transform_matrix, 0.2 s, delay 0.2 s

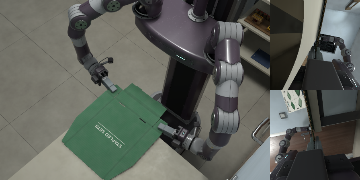R 331 -142 865, 16 98 -12, 0 -13 -99, 7. L 334 149 864, 13 -98 -12, 0 -13 99, 7. Base. Camera 964 441 2192, -44 -32 -84, -65 76 5
right matrix: 0.988 -0.001 0.156 0.331 -0.155 -0.125 0.980 -0.142 0.018 -0.992 -0.124 0.865; gripper: 0.007
left matrix: 0.991 -0.003 0.132 0.334 0.131 -0.126 -0.983 0.149 0.019 0.992 -0.124 0.864; gripper: 0.007
base: 0.000 0.000 0.000

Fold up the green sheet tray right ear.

right matrix: 0.988 -0.005 0.152 0.330 -0.142 -0.387 0.911 -0.139 0.054 -0.922 -0.383 0.873; gripper: 0.004
left matrix: 0.992 -0.007 0.126 0.334 0.113 -0.389 -0.914 0.145 0.056 0.921 -0.385 0.873; gripper: 0.004
